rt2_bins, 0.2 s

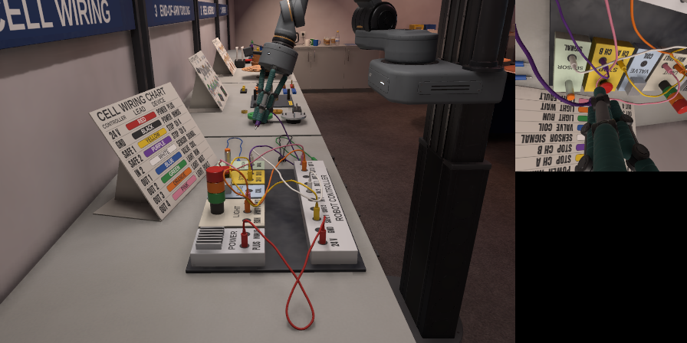R 480 54 193, 31 26 -91, -80 60 -10, 16. Base. Camera 458 1173 475, 3 -93 -37, -100 -2 -2

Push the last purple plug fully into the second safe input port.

0 119 147 128 109 128 149 238 128 128 128
